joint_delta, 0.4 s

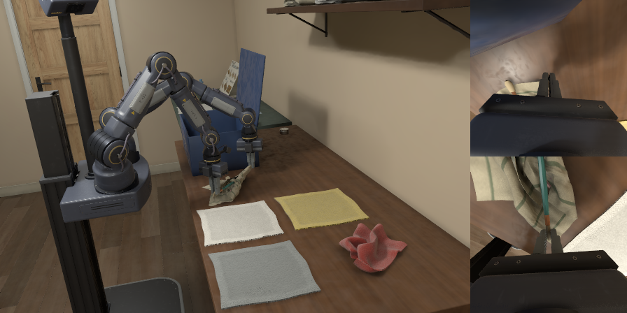R joints -34 51 -34 111 13 27 -43, 425 -139 45, 0 0 -100, 66 -75 0, 9. L joints -17 71 -13 56 -8 58 84, 622 69 47, 0 -1 -100, 92 -40 1, 2. Torso joints 545. Base. Camera 247 -1635 711, 17 93 -33, 98 -20 -8

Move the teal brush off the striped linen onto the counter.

R509475495542491476485497 L500500500500500500500499
